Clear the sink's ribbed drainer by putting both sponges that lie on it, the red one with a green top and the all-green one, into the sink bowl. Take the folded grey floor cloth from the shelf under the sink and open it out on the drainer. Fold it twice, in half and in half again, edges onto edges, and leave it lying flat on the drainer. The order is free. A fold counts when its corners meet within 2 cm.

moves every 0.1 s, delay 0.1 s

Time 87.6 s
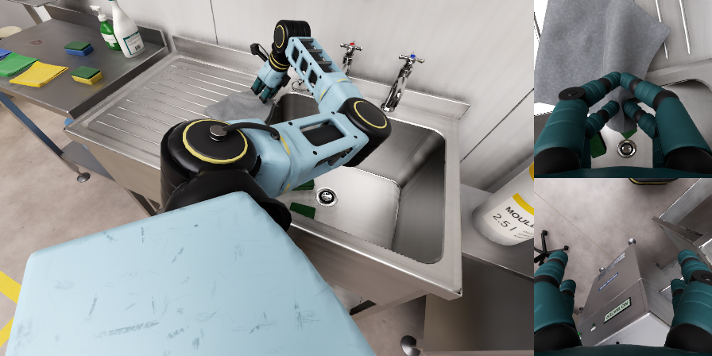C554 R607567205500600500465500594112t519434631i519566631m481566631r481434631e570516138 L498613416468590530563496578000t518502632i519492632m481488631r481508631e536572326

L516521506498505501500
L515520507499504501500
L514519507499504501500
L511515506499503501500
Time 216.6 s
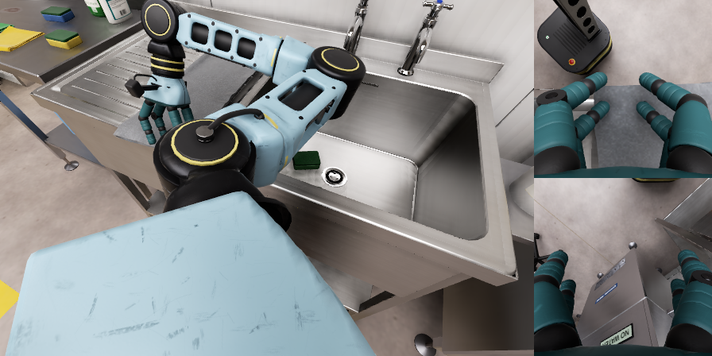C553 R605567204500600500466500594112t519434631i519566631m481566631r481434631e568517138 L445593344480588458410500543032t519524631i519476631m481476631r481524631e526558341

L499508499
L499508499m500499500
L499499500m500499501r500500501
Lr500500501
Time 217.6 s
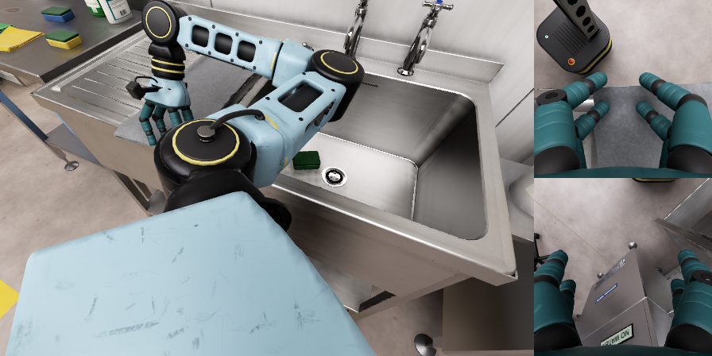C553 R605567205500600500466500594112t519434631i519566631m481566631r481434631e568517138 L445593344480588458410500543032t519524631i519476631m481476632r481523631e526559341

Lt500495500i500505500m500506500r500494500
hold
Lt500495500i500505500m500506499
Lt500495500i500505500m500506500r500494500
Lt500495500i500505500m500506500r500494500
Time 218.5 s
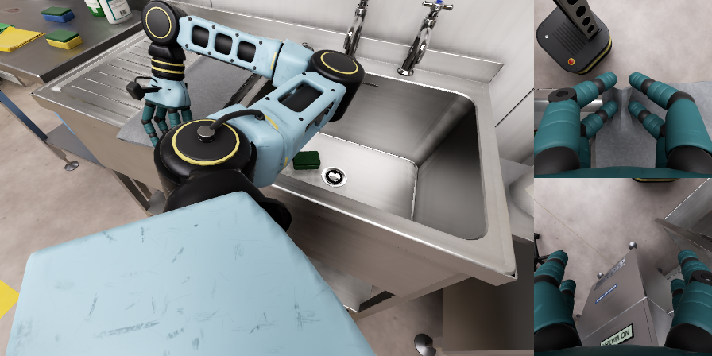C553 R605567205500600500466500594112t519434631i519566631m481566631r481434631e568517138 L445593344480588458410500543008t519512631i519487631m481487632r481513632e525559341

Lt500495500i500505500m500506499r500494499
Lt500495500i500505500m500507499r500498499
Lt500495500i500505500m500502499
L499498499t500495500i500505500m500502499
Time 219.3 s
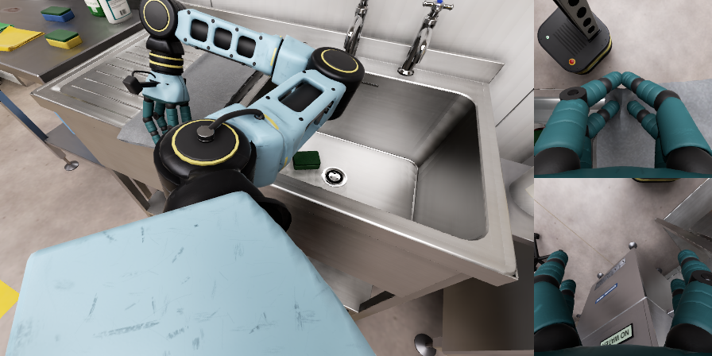C553 R605567205500600500466500594112t519434631i519566631m481566631r481434631e568517138 L445589344480588458410500543000t519505633i519492633m481488632r481513632e525557342

L500484498t500488494i500517491m500517493r500484493
Lt500484491i500523487m500522489r500478489
Lt500485492i500523487
hold
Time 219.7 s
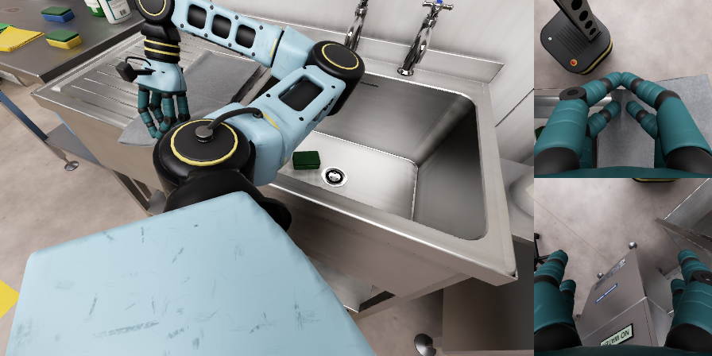C553 R605567205500600500466500594112t519434631i519566631m481566631r481434631e568517138 L445585344480588458410500543000t519503632i519493632m481491631r481511631e525556342

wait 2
L500494503500502501500
L502487507499503501500
L505475514499506502500e507484496
L508465520499509503500e508478496
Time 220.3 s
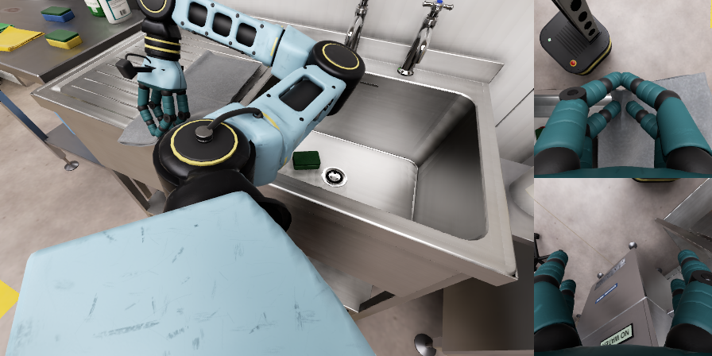C553 R605567204500600500466500594112t519434631i519566631m481566631r481434631e568516138 L445583345478588458410499544000t519503632i519493632m481491631r481511631e525555342

L510457527499512504500e507473494
L512454532499513504500e506469494
L513456535498516505500e506472493
L515459537498518506500e508478491
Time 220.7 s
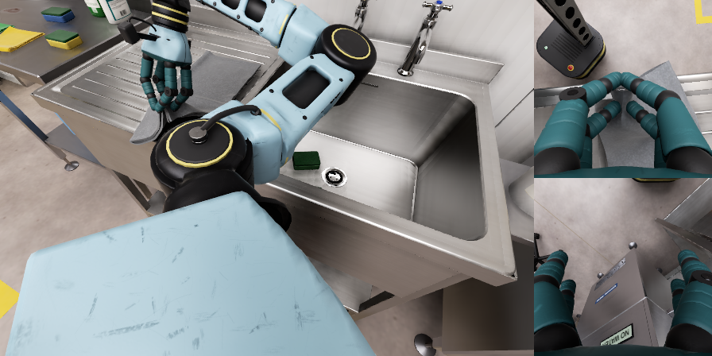C553 R606567204500600500466500594112t519434631i519566631m481566631r481434631e568517138 L449570354470586459417497555000t519503632i519493632m481491631r481511631e527546340

L516463539498521507500
L518466541498523507500
L519468544498525507500m500520490
L520470545498525507500
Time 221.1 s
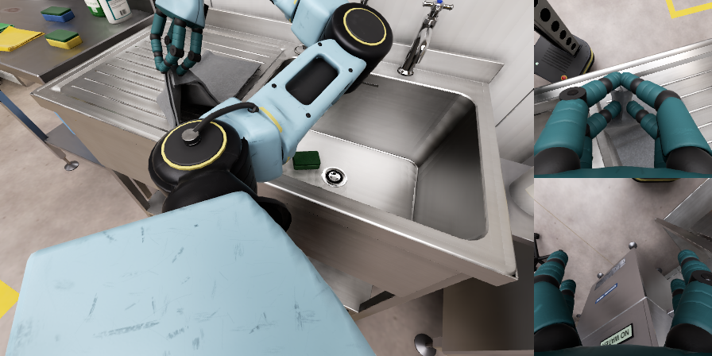C553 R606567204500600500466500594112t519434631i519566631m481566631r481434631e568517138 L454558367456583466431493572000t519503632i519493632m481491631r481511631e530542338

L520474546498526508500
L520479545498526508500
L520486544498526508500
L519493543497525507500
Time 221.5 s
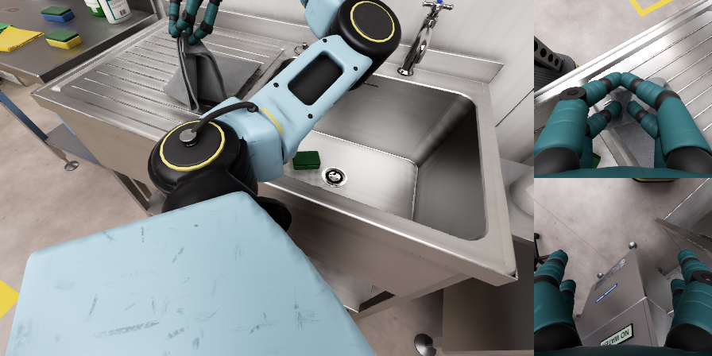C553 R605567204500600500466500594112t519434631i519566631m481566631r481434631e568517138 L460550382441577477454491588000t519503632i519493632m481492631r481511631e530540336

L518501542497525507500
L518507540497526507500
L517514539498526507500
L518520538498526508500
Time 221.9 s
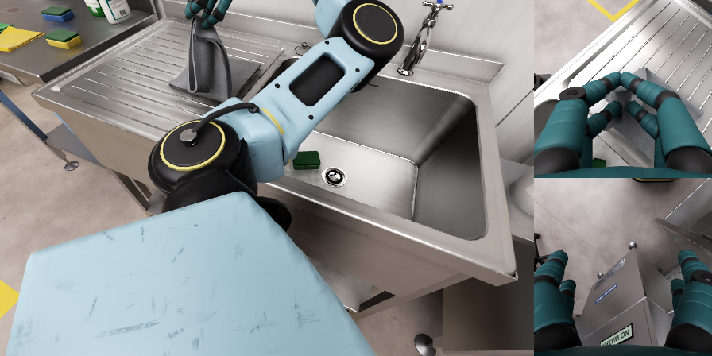C553 R605567204500600500466500594112t519434631i519566631m481566631r481434631e568517137 L465550395431572492480492598000t519503632i519493632m481492631r481511631e532542335

L517524537498526508500
L517527538498526508500
L517528538498526507500
L516528537498526507500
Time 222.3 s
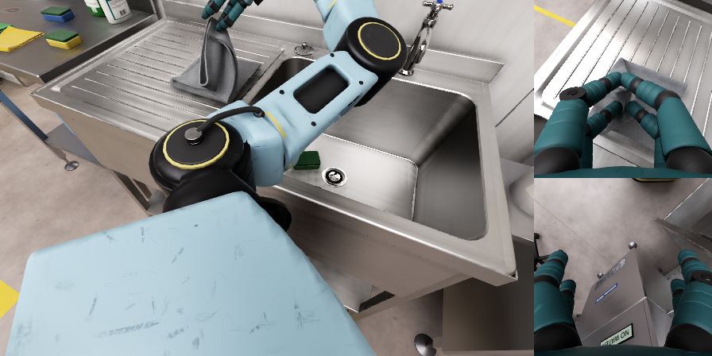C553 R605567204500600500466500594112t519434631i519566631m481566631r481434631e568517137 L471557408425565510508494600000t519503632i519493632m481492631r481511631e534548334

L516528536498525507500
L515526534498524507500
L512522528498519505500
L508516520499514504500
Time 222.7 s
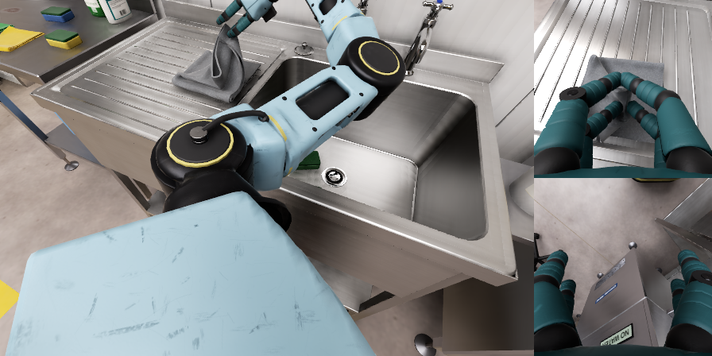C553 R605567204500600500466500594112t519434631i519566631m481566631r481434631e568517137 L476565419425560528533498594000t519503632i519493632m481493630r481511631e535553333

L504510511500509502500
hold
hold
hold
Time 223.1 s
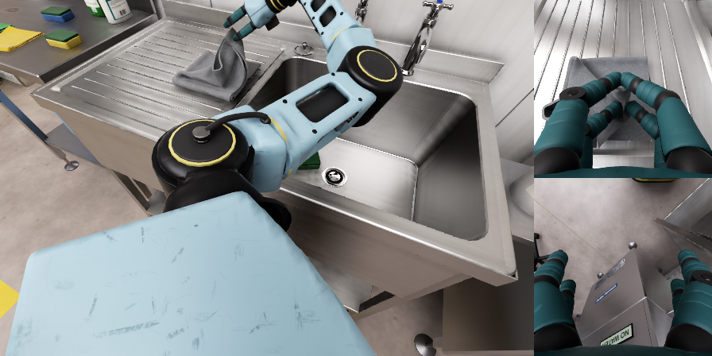C553 R607567207500600500465500594112t519434631i519566631m481566631r481434631e571516140 L478568425426558534542500591000t519503632i519493632m481493630r481512632e536554334

hold
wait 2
L500498499
hold
hold
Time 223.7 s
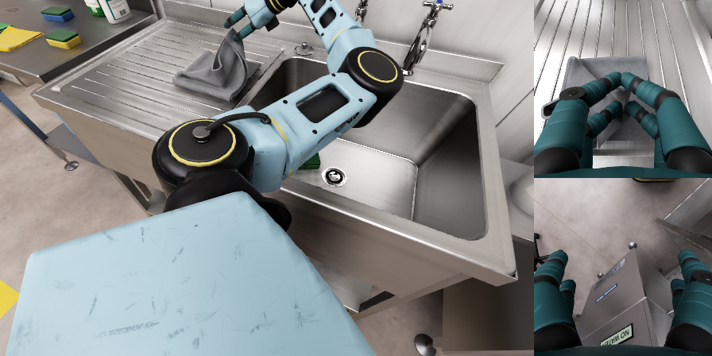C553 R607567207500600500465500594112t519434631i519566631m481566631r481434631e571516140 L478568426426558534542500591000t519503632i519493632m481493630r481512632e536554334

L499499499
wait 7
L500503501
L502507503500500501500
L504515508501500502500
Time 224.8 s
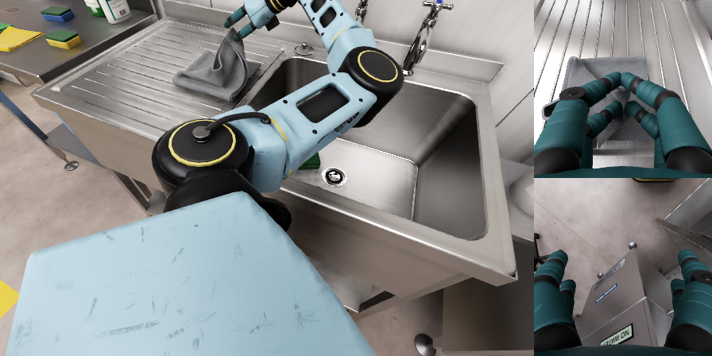C553 R605567204500600500466500594112t519434631i519566631m481566631r481434631e568517137 L478569424427558535543500590000t519503632i519493632m481493630r481512632e535554332

L506523512501500503500
L508530516502500503500
L509534518502500503500
L508532517501500503500
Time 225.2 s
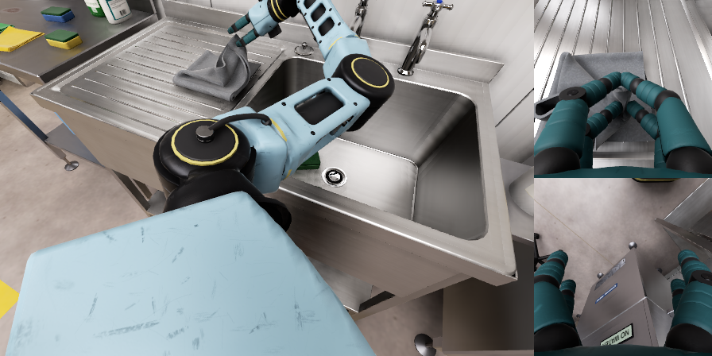C553 R605567204500600500466500594112t519434631i519566631m481566631r481434631e568517137 L480576428425555535543500590000t519503632i519493632m481493630r481512632e533560335

L506529514501500502500
L505524509
L503520506
L502515503
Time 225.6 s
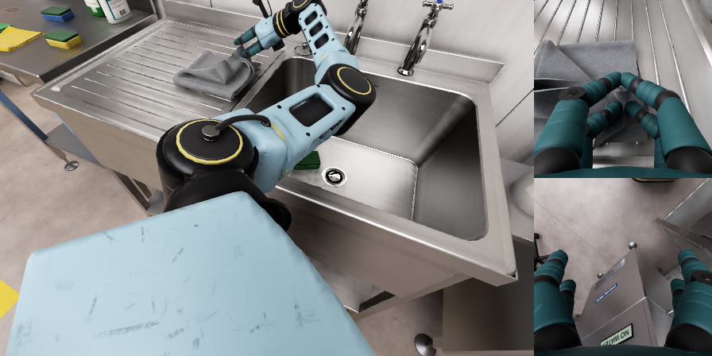C553 R607567207500600500465500594112t519434631i519566631m481566631r481434631e571516140 L483585434423553535541500591000t519503632i519493632m481493630r481512632e530563339

L501510502
hold
hold
hold
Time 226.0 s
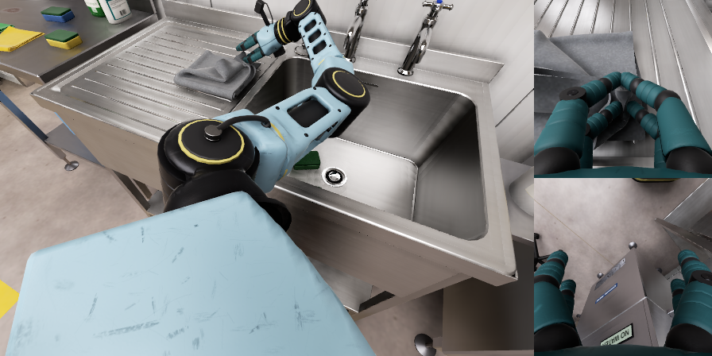C553 R605567204500600500466500594112t519434631i519566631m481566631r481434631e568517137 L483588433423553536542500591000t519503632i519493632m481493630r481512632e528565338

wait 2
Lt500492495i500516491m500512493r500484492
Lt500508499i500498497m500497499r500500498
Lt500521500i500483499m500483501r500513500
Lt500522500i500480500m500481501r500515500
L499500499m500480501r500515500
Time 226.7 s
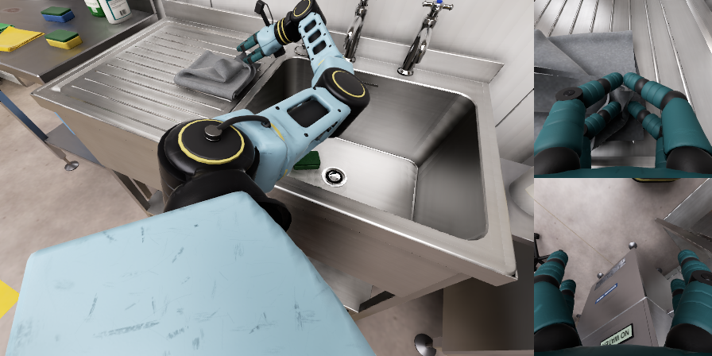C553 R605567204500600500466500594112t519434631i519566631m481566631r481434631e568517138 L483589434423553536542500591015t519517631i519486631m481485630r481518631e528565338

Lm500484500r500507500
Lm500488500
hold
L501496499
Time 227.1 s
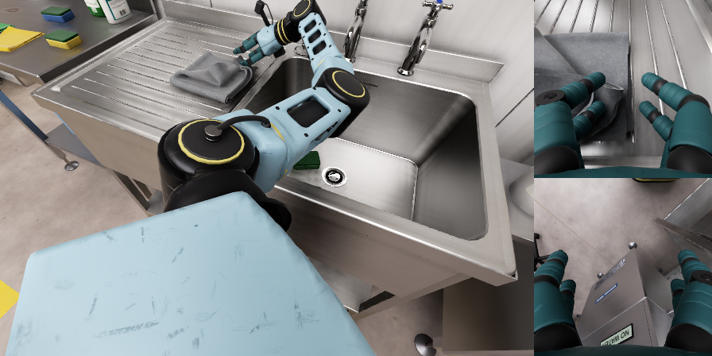C553 R605567204500600500466500594112t519434631i519566631m481566631r481434631e568517137 L483589434423553536542500591037t519527631i519473631m481469631r481528631e528565338

L503490498m500498500
L506479495m500500501
L509468491500501500500t500497500i500503500r500497500
L498462481497504494500m500504500
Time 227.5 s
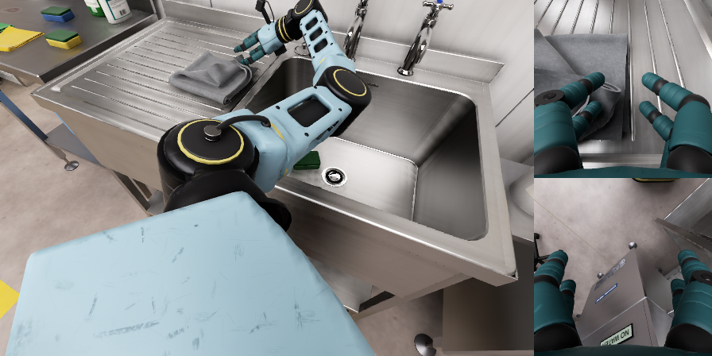C553 R607567207500600500465500594112t519434631i519566631m481566631r481434631e571516140 L485585435423553535542500591038t519527631i519473631m481467631r481527631e531562339

L481461468492507486500t500495500i500505500m500508500r500494500
L462466457488510479500t500495500i500505500m500512500r500494500
L451473450486512475500t500497499i500505499m500504499r500495499
L453483454487511477500t500498500i500502500m500502500r500498500
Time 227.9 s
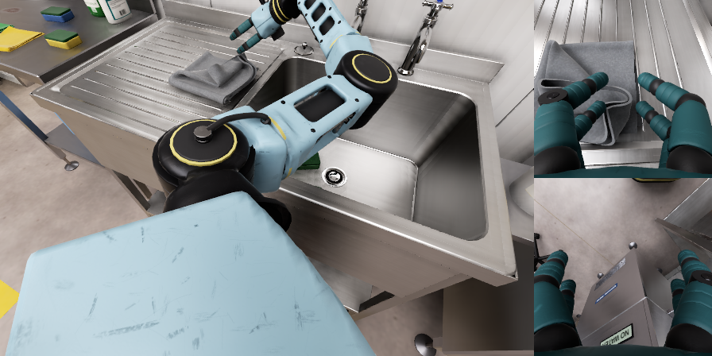C553 R607567207500600500465500594112t519434631i519566631m481566631r481434631e571516140 L479574426435567536549501587027t519522631i519478631m481476631r481522631e537548333

L462490464490509482500t500498500i500503499m500504499r500496499
L476495478493505489500t500493498i500510497m500512497r500489497
Lt500499500i500501500m500501500r500499500
L495499495t500502501i500497501m500500501r500503501
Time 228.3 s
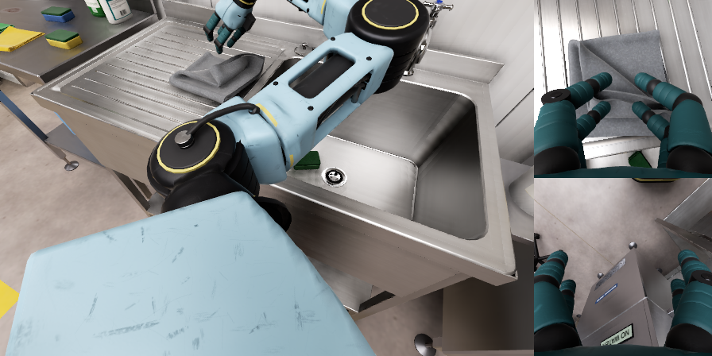C553 R605567205500600500466500594112t519434631i519566631m481566631r481434631e568517138 L469571414453581534558500582016t519517630i519484629m481482630r481515630e535535331

hold
L499499498500500500500i500497501
hold
hold
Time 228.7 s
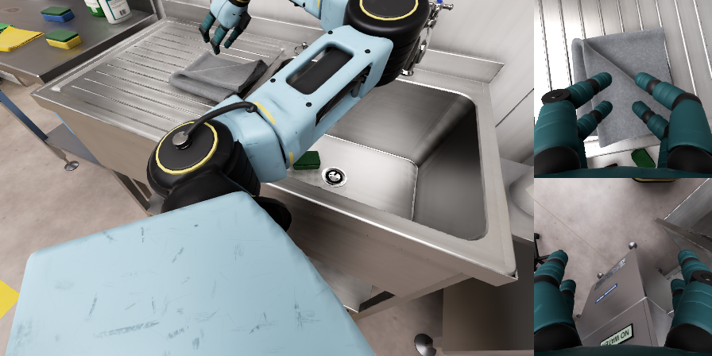C553 R607567207500600500465500594112t519434631i519566631m481566631r481434631e571516140 L468571414453582533557500582023t519520631i519480631m481480631r481519631e535534333

hold
L500501498499505500500t500499500r500499500
L501502496499511499500i500501500m500501500
L502505492497522499500e503483489
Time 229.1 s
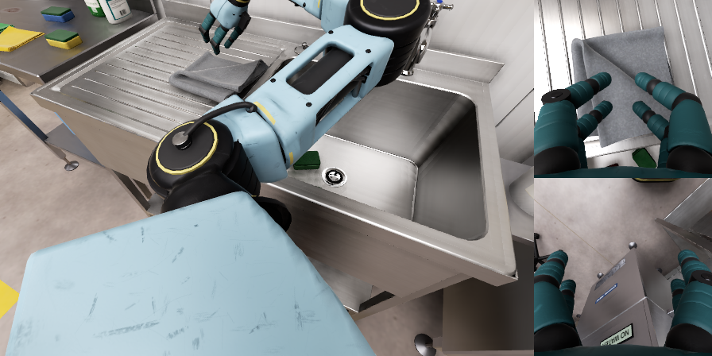C553 R605567204500600500466500594112t519434631i519566631m481566631r481434631e568517137 L468571413455582535561500579023t519519631i519480631m481480631r481519631e535534330

L504507487496533498500e501472485
L505509484495542498500
L506511482494548498500
L506512482494551498500
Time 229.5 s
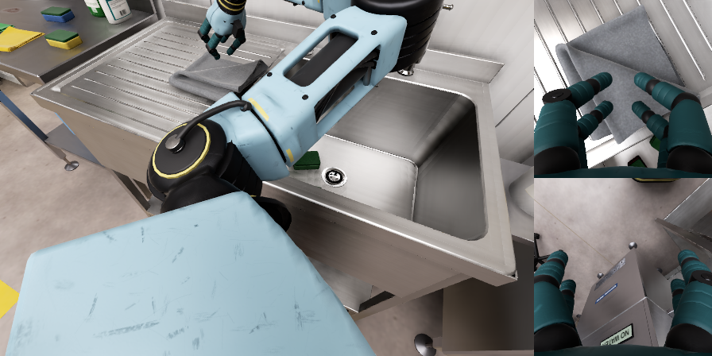C553 R605567204500600500466500594112t519434631i519566631m481566631r481434631e568517138 L470574409473585545587502549022t519519631i519481631m481481631r481519631e534523325

L506512482493552498500
L506512484494550498500
L506511485494547498500
L505509488495538498500
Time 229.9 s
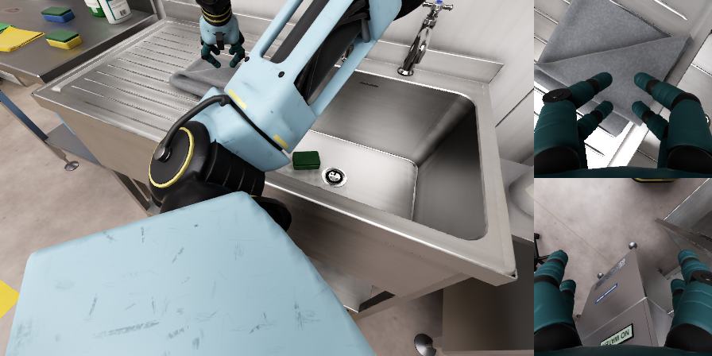C553 R605567204500600500466500594112t519434631i519566631m481566631r481434631e568517138 L473578404500589546600502497022t519519631i519481631m481481631r481519631e524510325

L503506491496528498500
L502503495498516499500
L500501497499508499500
hold
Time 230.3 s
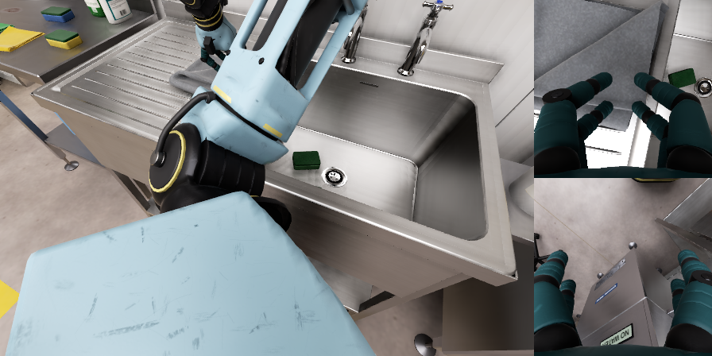C553 R606567204500600500466500594112t519434631i519566631m481566631r481434631e568517138 L474580402512590542596500473022t519519631i519481631m481481631r481519631e519507327

hold
hold
hold
L499501499
L499503499
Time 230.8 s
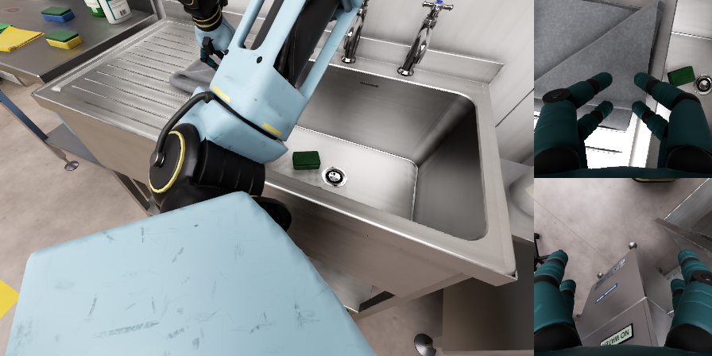C553 R605567204500600500466500594112t519434631i519566631m481566631r481434631e568517138 L474580401513590542596500472022t519519631i519481631m481481631r481519631e518507327

L499505500
L499507500
L499507500
L499507500500499500500
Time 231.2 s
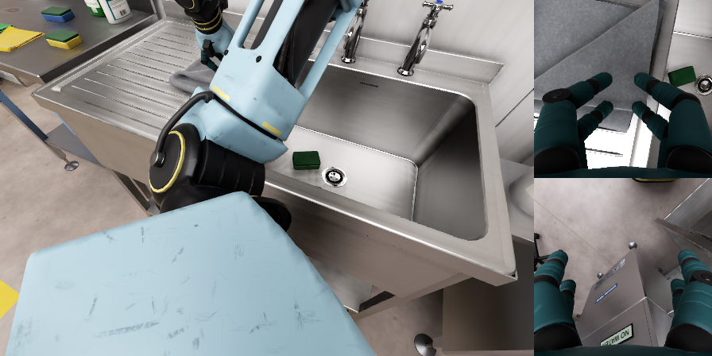C553 R605567204500600500466500594112t519434631i519566631m481566631r481434631e568517138 L474582402512590542596500472022t519519631i519481631m481481631r481519631e518507328

L499507500
L499507500
L499507499
L499507499499500501500
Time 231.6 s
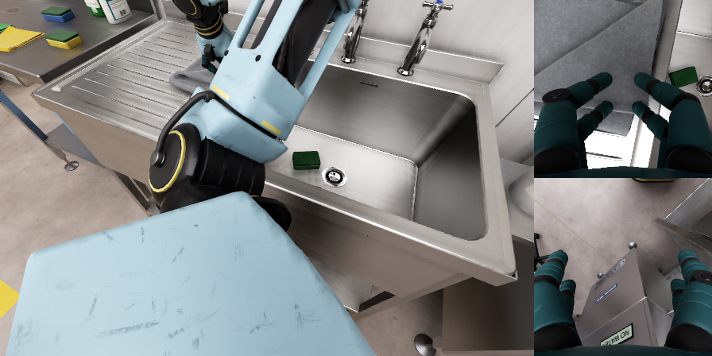C553 R605567204500600500466500594112t519434631i519566631m481566631r481434631e568517138 L474584402512590542596500473022t519519631i519481631m481481631r481519631e518508329

L499507499
L499508500
L499508500500499500500
L499507500
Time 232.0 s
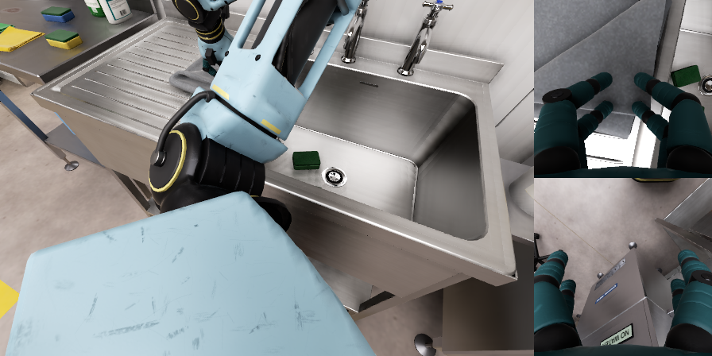C553 R605567204500600500466500594112t519434631i519566631m481566631r481434631e568517138 L474587402511591541596500473022t519519631i519481631m481481631r481519631e518509330

L500507499
L500507499
L500507499
L499507499r500501500
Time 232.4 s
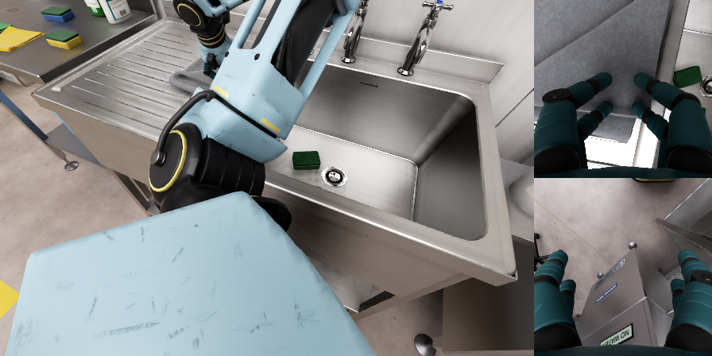C553 R605567204500600500466500594112t519434631i519566631m481566631r481434631e568517138 L474590402511590541596500474022t519519631i519481631m481481631r481519631e518509330

L499507499
L499507499
L499507499
L499508500
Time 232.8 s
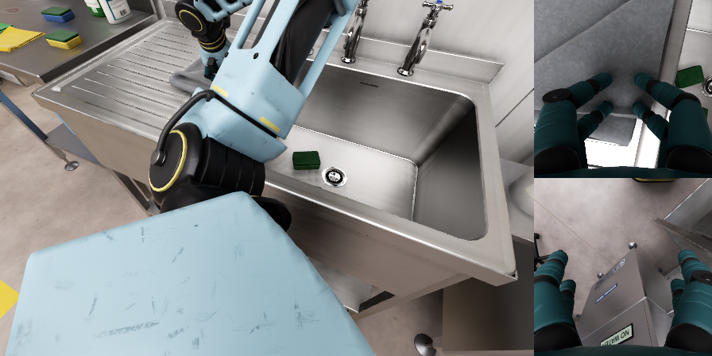C553 R605567204500600500466500594112t519434631i519566631m481566631r481434631e568517138 L474592402511590541596500474022t519519631i519481631m481481631r481519631e518510331

L499508500e496500502
L499499500e501500499
hold
Lm500499501
